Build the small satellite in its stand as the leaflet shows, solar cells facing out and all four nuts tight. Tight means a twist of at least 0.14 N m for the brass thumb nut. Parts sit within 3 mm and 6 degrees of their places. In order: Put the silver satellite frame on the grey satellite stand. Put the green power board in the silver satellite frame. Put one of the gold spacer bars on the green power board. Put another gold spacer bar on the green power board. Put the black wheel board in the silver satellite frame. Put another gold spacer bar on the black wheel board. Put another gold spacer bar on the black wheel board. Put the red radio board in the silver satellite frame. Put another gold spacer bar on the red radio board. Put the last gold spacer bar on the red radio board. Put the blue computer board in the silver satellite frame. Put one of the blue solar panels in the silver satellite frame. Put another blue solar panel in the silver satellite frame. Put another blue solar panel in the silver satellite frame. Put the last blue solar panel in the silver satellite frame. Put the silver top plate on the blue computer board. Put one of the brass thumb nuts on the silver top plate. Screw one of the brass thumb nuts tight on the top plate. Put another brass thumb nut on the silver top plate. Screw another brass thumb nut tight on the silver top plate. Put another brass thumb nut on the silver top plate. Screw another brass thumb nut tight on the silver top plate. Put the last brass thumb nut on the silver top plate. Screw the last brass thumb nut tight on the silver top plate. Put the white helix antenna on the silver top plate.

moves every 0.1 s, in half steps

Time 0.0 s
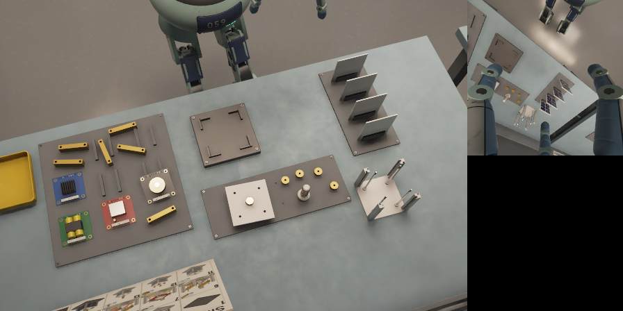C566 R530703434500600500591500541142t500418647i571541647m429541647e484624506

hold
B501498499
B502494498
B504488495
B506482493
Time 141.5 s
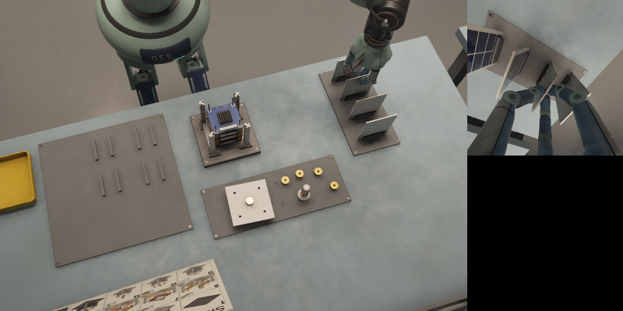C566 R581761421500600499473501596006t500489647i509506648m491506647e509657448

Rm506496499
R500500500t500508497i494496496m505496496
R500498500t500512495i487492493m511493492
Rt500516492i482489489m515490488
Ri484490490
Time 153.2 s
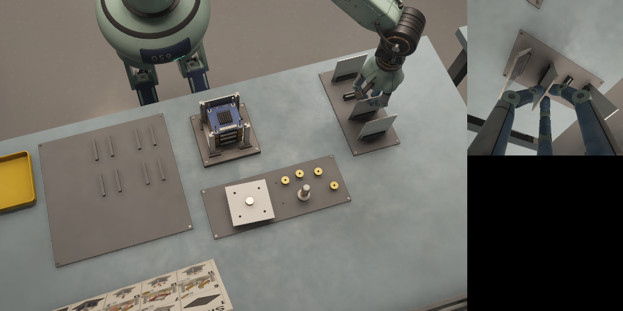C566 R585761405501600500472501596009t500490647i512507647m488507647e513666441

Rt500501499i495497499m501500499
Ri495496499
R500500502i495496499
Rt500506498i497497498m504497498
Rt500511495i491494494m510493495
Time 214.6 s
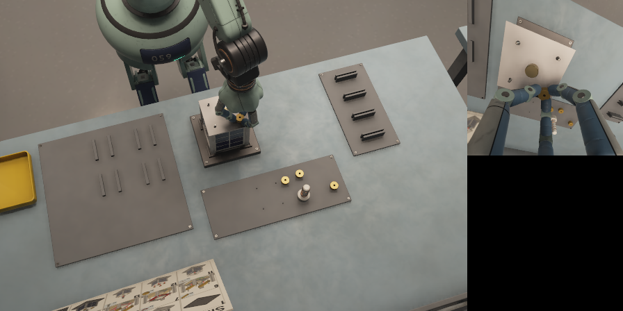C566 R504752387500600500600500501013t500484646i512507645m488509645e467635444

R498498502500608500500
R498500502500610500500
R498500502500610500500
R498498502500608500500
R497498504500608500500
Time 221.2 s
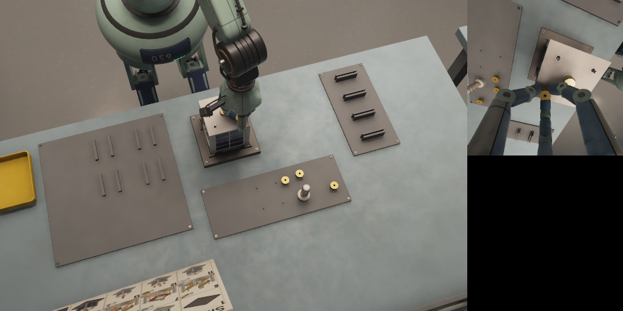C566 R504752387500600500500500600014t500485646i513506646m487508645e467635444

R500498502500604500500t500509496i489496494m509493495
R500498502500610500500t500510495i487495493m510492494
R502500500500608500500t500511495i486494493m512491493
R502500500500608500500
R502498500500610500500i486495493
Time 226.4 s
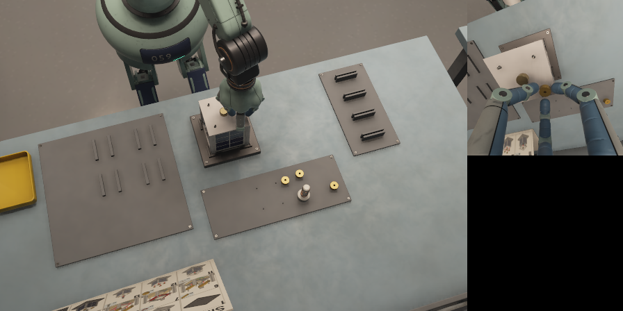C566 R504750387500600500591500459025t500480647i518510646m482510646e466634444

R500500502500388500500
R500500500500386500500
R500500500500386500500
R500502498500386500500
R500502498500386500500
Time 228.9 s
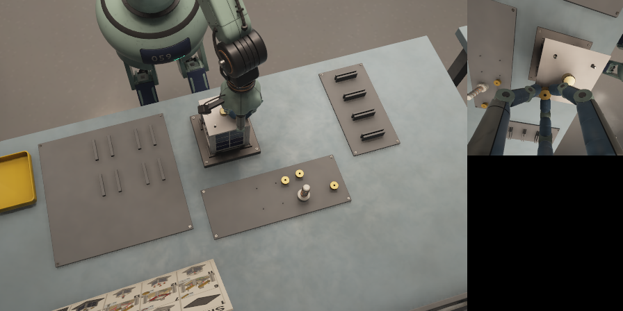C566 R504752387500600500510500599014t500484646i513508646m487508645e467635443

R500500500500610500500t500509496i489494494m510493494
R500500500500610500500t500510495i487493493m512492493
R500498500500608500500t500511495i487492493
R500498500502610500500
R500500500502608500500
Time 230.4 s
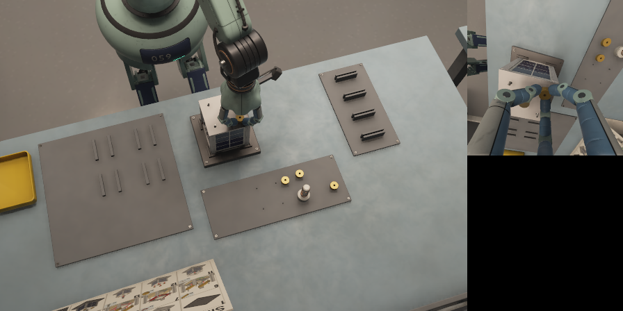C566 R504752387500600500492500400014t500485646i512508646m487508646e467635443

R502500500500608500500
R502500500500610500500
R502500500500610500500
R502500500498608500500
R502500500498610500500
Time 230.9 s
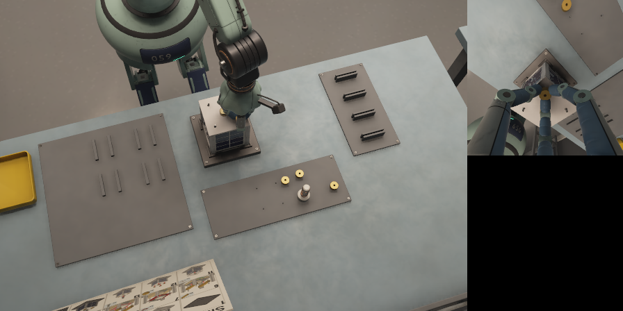C566 R504752387500600500410500457014t500485646i512508646m487508646e467635443

R502498500500608500500
R500498500500608500500
R500500500500610500500
R500500500500604500500
R500500498500594500500
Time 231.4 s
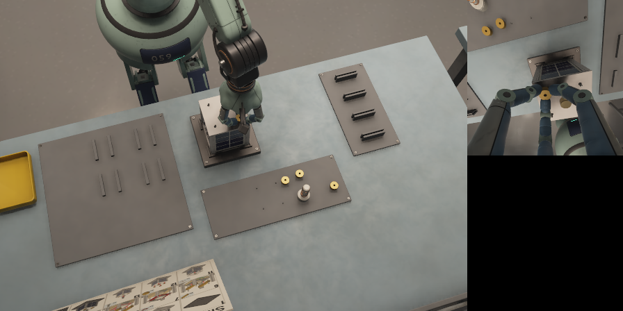C566 R504752387500600500415500553014t500485646i513508646m487508646e467635443

R502500500500556500500
R500500500500518500500
hold
hold
Rt500507496i492495495m507495496
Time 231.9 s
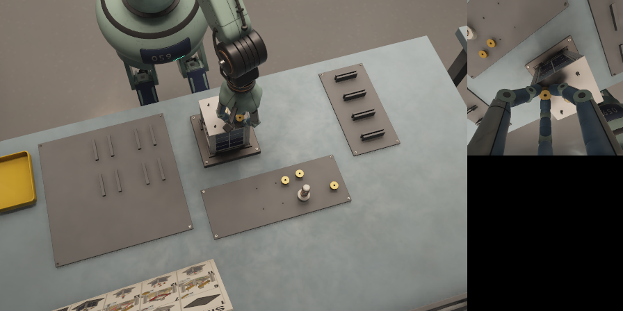C566 R504752387500600500431500573014t500485646i513508646m487508646e467635443

R500498500500494500500t500502499i497498499m502498499
R500496500500484500500t500499500i501500500m499501500
R500492500500468500500t500497500i503501500m497502500
R500490502500434500500t500497500i503501500
R500492502500402500500
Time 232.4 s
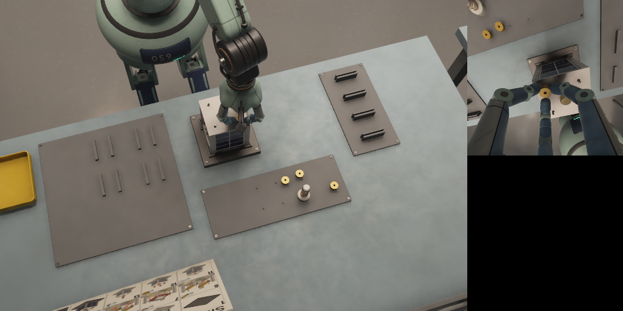C566 R504751387500600500409500541021t500482646i516509646m485510646e467635444

R500494500500390500500
R500494500500386500500t500499500i501501500m499500500
R500496500500386500500t500499500m499500501
R500500500500384500500t500499500i501501500m498500501
R500502500500388500500t500499500
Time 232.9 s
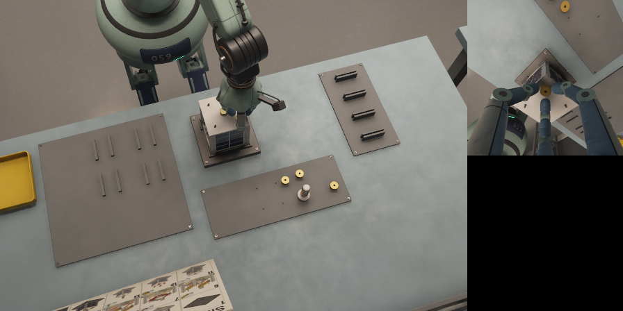C566 R504750387500600500421500439024t500480646i517510646m483510647e466634445

R500502500500384500500
R500500500500386500500
R500498500500386500500
R500500500502384500500
R500500500502388500500
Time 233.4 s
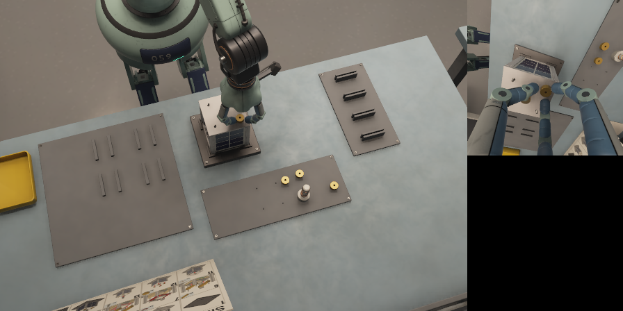C566 R504750387500600500518500402025t500480646i518511647m482510647e466634445

R500500500500388500500
R500500500500386500500
R500500500500384500500
R500500498500386500500
R500500500500388500500
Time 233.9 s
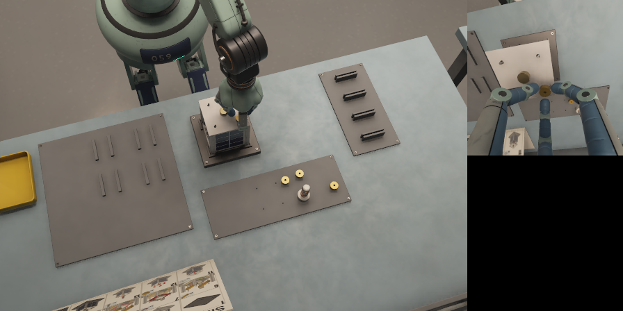C566 R504750387500600500596500471025t500480646i518511647m482510647e466634445

R500500500500386500500
R500500500500386500500
R500502500500386500500
R500504500500386500500
R498506500500392500500
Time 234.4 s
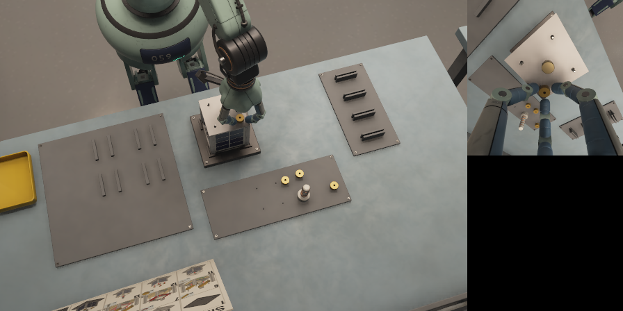C566 R504751387500600500571500570025t500480646i518511647m482510647e466634444

R498508500500414500500
R498510502500444500500
R500506502500472500500
hold
R500500500
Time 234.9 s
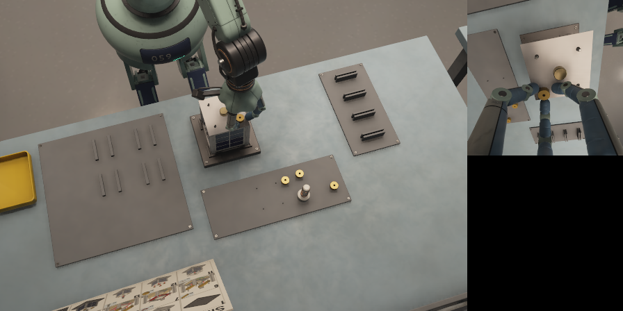C566 R504752387500600500541500591025t500480646i518511647m482510647e467635444

hold
Rt500504500i496497500m504498500
R500500500500502500500
R500500500500504500500t500504500i496497500m505498500
R500500500500508500500i496497500m505497500
R500500500500510500500t500503498i495497497m505497497
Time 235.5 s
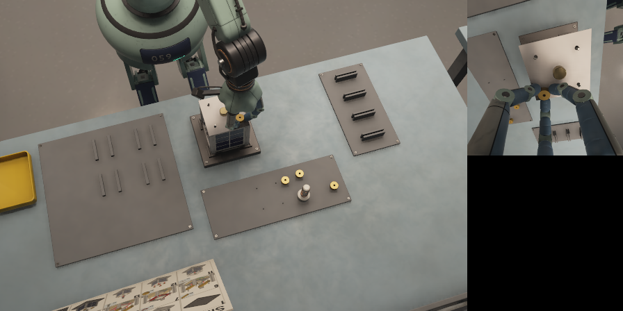C566 R504752387500600500545500589016t500483647i513507647m486508648e467635444

R500500500500518500500t500509495i489494493m512492492
R500500500500532500500t500514493i483491489m518489488
R500500500500562500500t500515492i481490488m519488487
R500498500500590500500i482491489
R500498500500602500500t500515492i481490487m520486486
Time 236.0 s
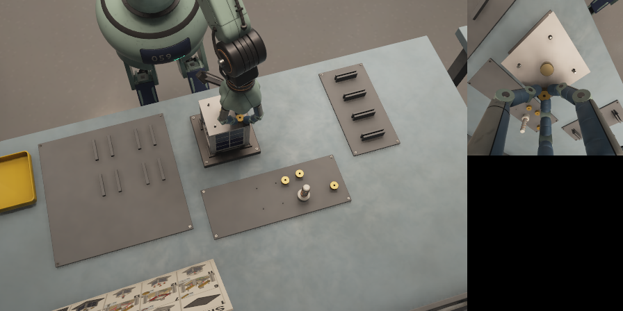C566 R504752387500600500585500552013t500485645i512506645m488509646e467635444

R498498500500602500500t500518490i477489484m523484483
R498498500500604500500t500520489i474487482m526482480
R498498500500604500500
R500498502502604500500i475488482
R500498502502606500500
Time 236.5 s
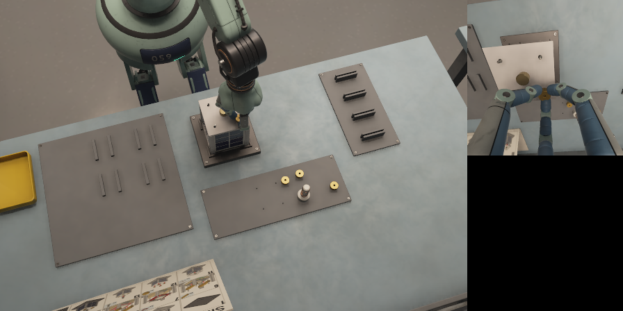C566 R504752387500600500590500457012t500486645i512505645m487509646e467635443

R498498502500604500500
R498498502500604500500i474489482m525481479
R500498500500604500500
R500498500500604500500
R498498502500594500500
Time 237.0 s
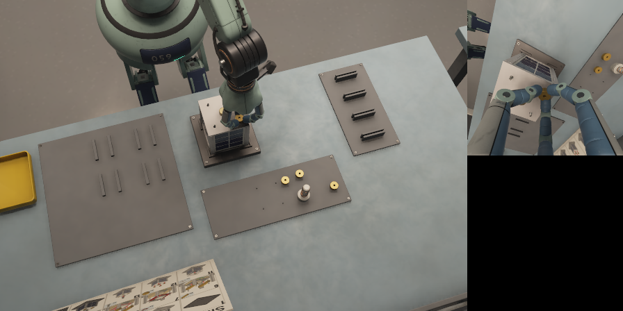C566 R504752387500600500515500401012t500486645i512505645m487509646e467635443

R498498502500572500500
R500498502502556500500
R500498502502550500500i474490482m525480479
R500498502500550500500
R500498502500550500500
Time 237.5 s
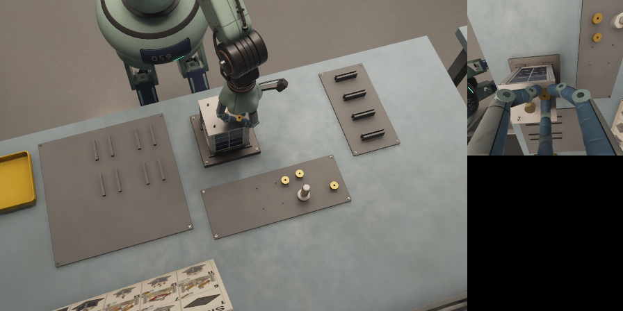C566 R504752387500600500462500407012t500486645i512505645m487509646e467635443

R500498502500550500500
R500498502500550500500i473491482
R500498502500550500500
R500498502500550500500
R500498502500550500500
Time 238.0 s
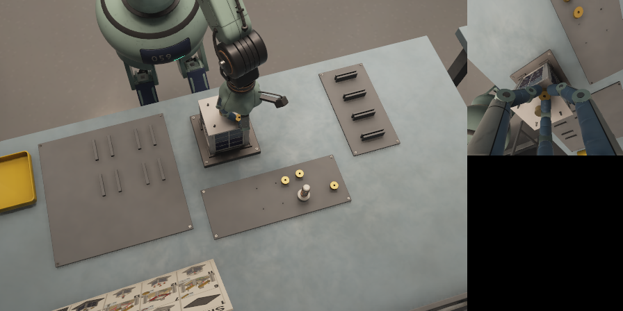C566 R504752386500600500424500435012t500486645i512505645m488509646e467635443

R500498502500552500500i473492482m524478479
R502498502500544500500
R502498502500530500500
R500498502500520500500
R500498500500518500500
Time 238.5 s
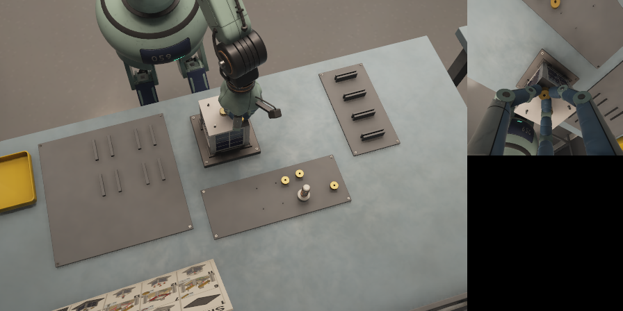C566 R504752386500600500408500462012t500485645i509510645m489509645e467635443

R502498500500518500500t500520488i476486483m521477480
R502498500500516500500
R500500500500500500500i478485483
hold
hold
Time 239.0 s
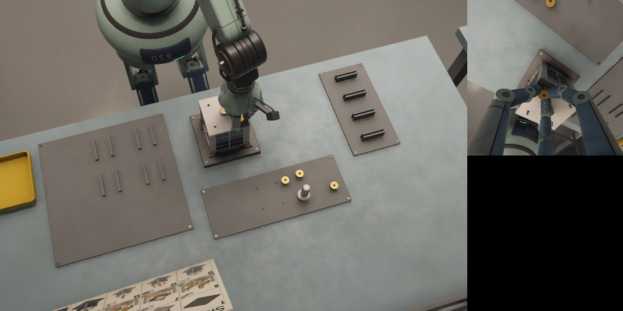C566 R504753386500600500406500466012t500485646i509509645m489508645e467635443

hold
Rt500521488i479485484
hold
R502498500500506500500
R502498500500514500500
R500498500500520500500i480484485
R500498500500522500500
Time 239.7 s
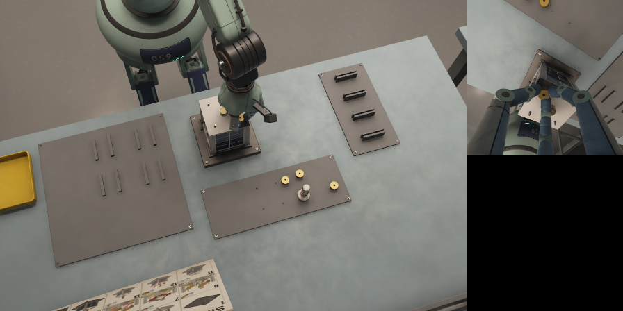C566 R503752386500600500403500476012t500484646i510508645m490508645e467635443

R502498500500516500500
R502498500500508500500
Rt500522487m519477481
hold
hold
R502498498500504500500
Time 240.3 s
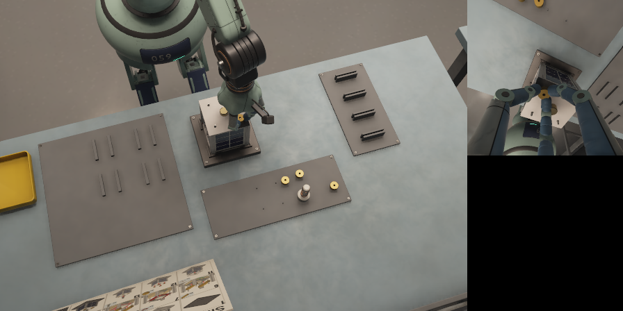C566 R503752387500600501402500482012t500484646i511507645m490508645e467635443

R502496498500510500500
R500496500500514500500i479486485m518476481
R500496500500514500500
R502496498500512500500
hold
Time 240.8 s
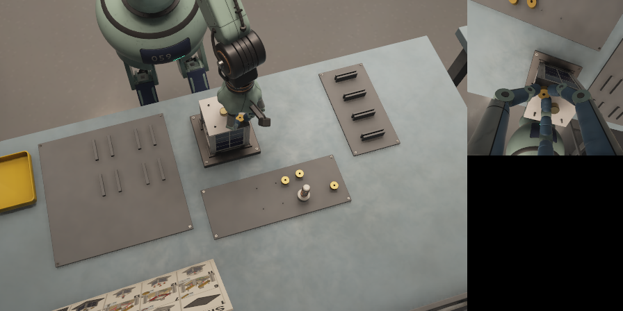C566 R503752387500600501400500491012t500484646i511506645m491508645e467635443

Ri479487485m517476482
hold
R500500500500500500500
hold
Rm516475482
hold
hold
R500500500500500500500t501523486m515475482
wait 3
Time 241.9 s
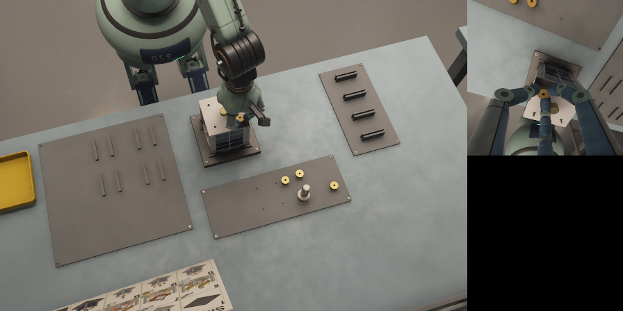C566 R503752387500600501400500490012t500483646i511506645m490507645e467635443

R502498498500498500500t501516492i486491492m512484490
R502496498500494500500t500504498i497498498m502496498
R502494498500488500500t500498500i501501500m499501500
R502494500498484500500t500497500i503501500m497501500
R502496500498488500500
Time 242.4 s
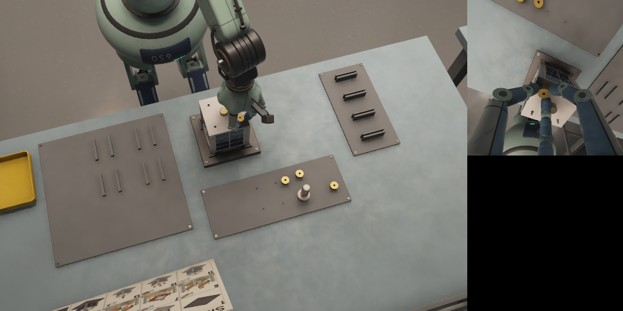C566 R503752387500600500402500481018t500480646i514508646m487509646e467635444

hold
Rt500501500m500499499
hold
R500496500
R502480500500498500500
R507464497500492500500
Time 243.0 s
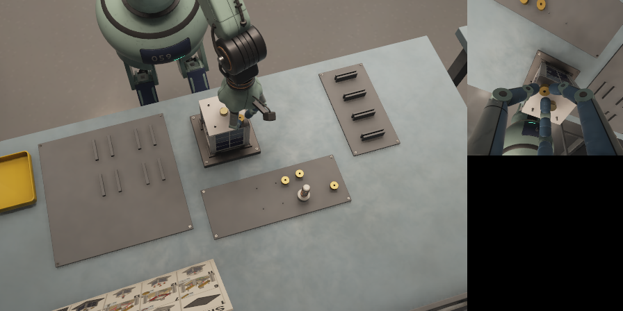C566 R504749386500600500402500478018t500481646i515507646m487508645e466634445

R516460491500480500500i502502500m497501500
R528468481502464500500t500499500m496502501
R545488473502442500500i503502501
R562506468500424500500t500499501i502502501
R569518465498416500500
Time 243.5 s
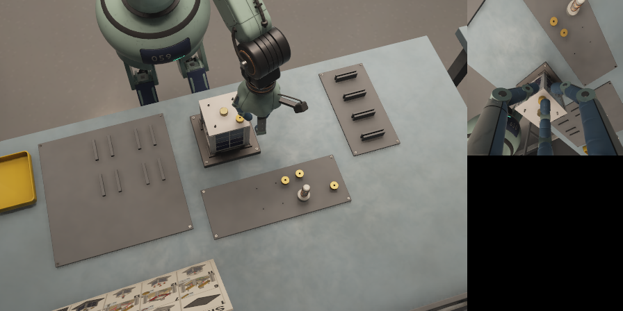C566 R516744380500600500425500433024t500480646i517510646m483510646e470637441

R573524462498408498500m499500501
R574530460500408498500
R574536456500406500500
R574536458498408500500
R576532459498408498500
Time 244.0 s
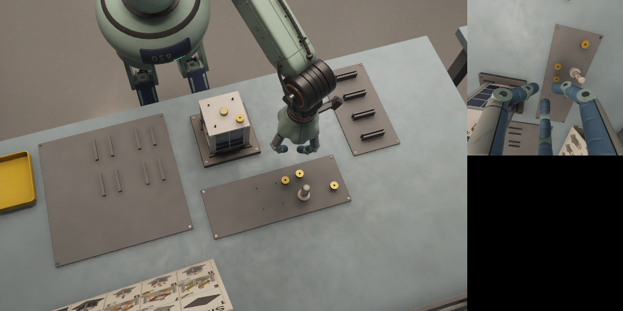C566 R536753368499600501504501400025t500480647i518510646m482510647e484651429

R576530459498410498500
R576534457498408498500
R570542459498414498500
R563550460500420498500
R552552468498436498500
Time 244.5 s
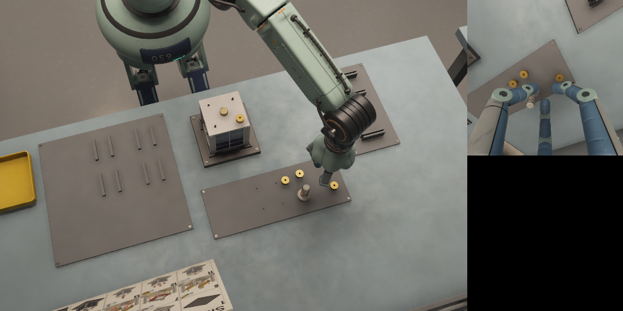C566 R555764357500600501575501434025t500480647i518510646m482510647e498673419

R544552476498450500500
R531540486498462500500
R522528494498474498500
R511514498
hold
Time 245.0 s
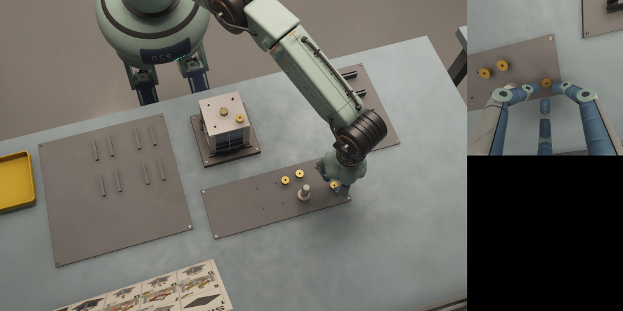C566 R561772354501600500589500455025t500480647i518510646m482510647e504687416

R500500500500500500500
hold
hold
R504522503t500496500i503502500m497502500
R505542505
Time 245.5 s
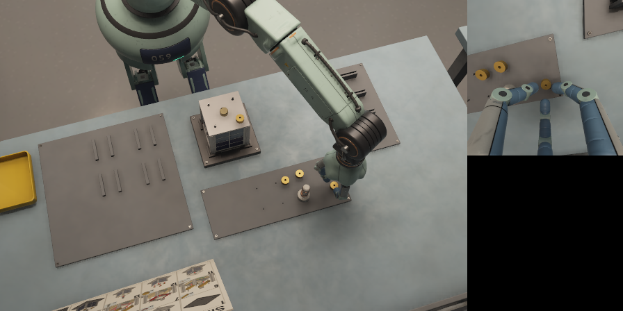C566 R562776355500600501589500455028t500478647i519511646m481511647e504688415

R505544503500498502500
R502534500
R500520502
hold
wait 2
Rt500505500i496497500m504497500
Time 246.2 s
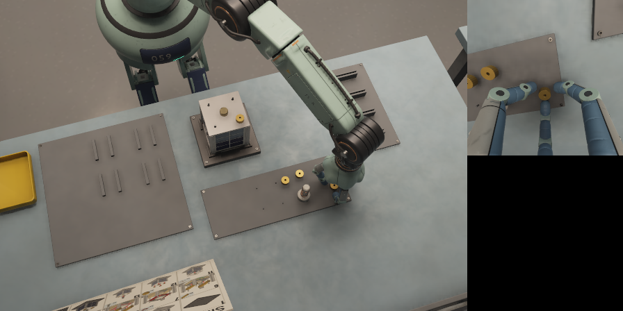C566 R562781355500600500590500456031t500476647i520512646m480512647e506691415

hold
R500504498t500505500m504497500
Rt500505500i496498500m504497500
Rt500505500i496498500m504498500
Rt500505500i496498500m504498500
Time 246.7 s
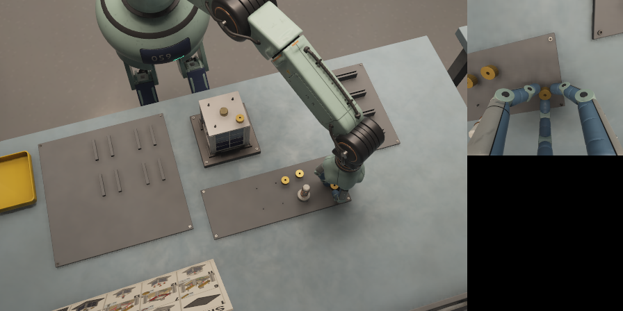C566 R562781355500600500590500456018t500483647i515509647m485509647e506692415

R502504500i496498500m504498500
R502504500t500503498i497498498m504498498
Rt500507496i491495495m509495495
R500494500t500512493i486492491m514492491
R496474499500498500500i486492492m514492492
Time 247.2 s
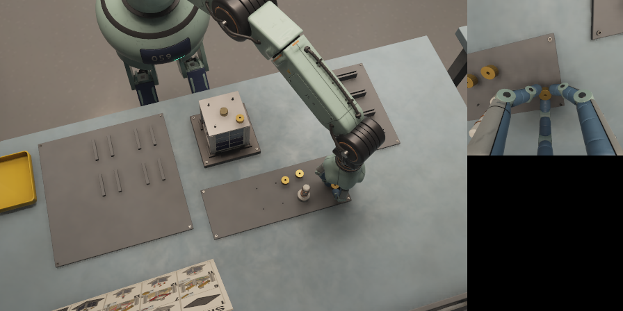C566 R562780355500600500590501456014t500485646i513508646m487508646e506692415

R484450507500486500500
R467434520500470500500t500511495
R446430532500452500500i487491492
R426434540500434500500
R413436547502420500500
